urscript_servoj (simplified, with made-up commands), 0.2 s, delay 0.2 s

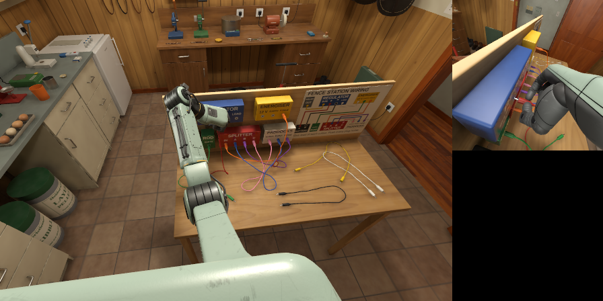R joints -101 51 63 -42 -101 98, 78 749 262, 2 36 -93, 100 -5 0, 0, tips 22 41 129, 25 66 131, 8 54 76, -13 51 68. Torso joints 729. Base. Head 83 48. Camera 39 78 847, 8 66 -74, 99 -12 0
servoj([-1.7658, 0.8974, 1.1082, -0.7274, -1.7637, 1.7021])
rq_move(255)
set_thumb([0.022, 0.041, 0.129])
set_index([0.025, 0.066, 0.131])
set_middle([0.008, 0.054, 0.076])
set_ring([-0.013, 0.051, 0.068])
set_torso([0.729])
set_base([0.000, 0.000, 0.0000])
set_head([1.4516, 0.8385])

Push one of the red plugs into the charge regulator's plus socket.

servoj([-1.7646, 0.9098, 1.0807, -0.7248, -1.7511, 1.7113])
set_thumb([0.024, 0.052, 0.124])
set_index([0.027, 0.057, 0.126])
set_ring([-0.013, 0.052, 0.068])
